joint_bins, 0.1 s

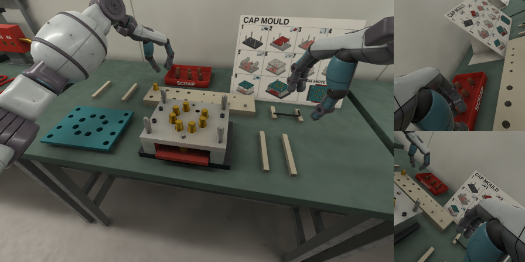R joints 134 71 -77 138 -110 79 -120, 605 -218 193, 12 2 -99, 98 15 12, 70, tips 22 13 153, 33 103 155, 9 103 154. L joints 105 33 -44 70 81 -75 -30, 954 190 97, 9 -9 -99, -57 81 -13, 20, tips 21 -38 153, 34 -78 155, 9 -78 154. Torso joints 281. Base. Camera 259 5 413, 71 4 -70, 6 -100 0

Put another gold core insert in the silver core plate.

128 128 128 128 128 128 128 151 128 128 128 128 128 128 128 128 128 122 135 131 139 131 127 130 42 128 128 128 128 128 128 128 128 128 128 128 128 128
